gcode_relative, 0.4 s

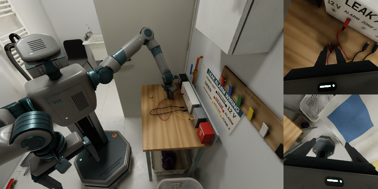R 512 -101 349, 0 0 -100, 0 -100 0, 128. L 273 708 17, 1 21 -98, 100 -3 0, 32. Base. Camera 816 -8 848, -60 44 -66, 65 76 -8

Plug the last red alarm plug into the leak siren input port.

T2 G91 G1 X0.4 Y0.0 Z-0.6 A0.0 B0.0 C0.0 S0.0
